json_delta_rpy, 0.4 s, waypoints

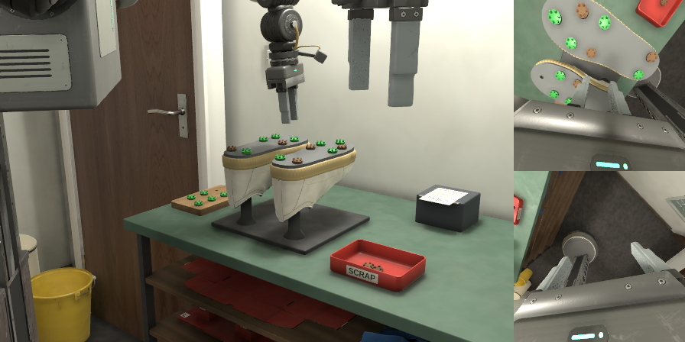R 437 -408 440, 0 0 -100, 0 -100 0, 110. L 495 349 278, 9 -3 -100, -56 -83 -2, 34. Camera 245 -949 508, 12 96 -26, 99 -13 -2

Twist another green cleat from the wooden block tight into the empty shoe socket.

{"right": {"position": {"x": 0.1, "y": 0.3, "z": 0.1}, "rotation": {"roll": -0.1, "pitch": 0.0, "yaw": 0.0}}, "left": {"position": {"x": -56.4, "y": 137.2, "z": -27.2}, "rotation": {"roll": 0.7, "pitch": 1.9, "yaw": 1.6}}}
